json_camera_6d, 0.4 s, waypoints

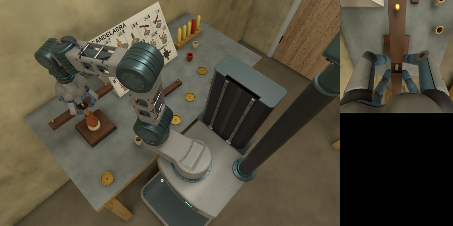R -341 -35 872, -1 52 86, 0 86 -52, 41, tips 0 -29 156, 31 0 156, 0 31 156, -29 0 156. Base. Camera 938, 1 -52 -86
{"arm": {"position": [-0.341, -0.035, 0.872], "rotation": [1.000, 0.002, 0.011, 0.004, 0.857, -0.515], "gripper": 0.041, "thumb": [0.000, -0.029, 0.156], "index": [0.031, 0.000, 0.156], "middle": [0.000, 0.031, 0.156], "ring": [-0.029, 0.000, 0.156]}, "base": [0.000, 0.000, 0.000]}

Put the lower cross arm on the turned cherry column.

{"arm": {"position": [-0.341, -0.028, 0.884], "rotation": [1.000, 0.002, 0.012, 0.004, 0.857, -0.515], "gripper": 0.026, "thumb": [0.000, -0.012, 0.149], "index": [0.003, 0.001, 0.142], "middle": [0.002, 0.003, 0.142], "ring": [-0.003, 0.001, 0.143]}, "base": [0.000, 0.000, 0.000]}
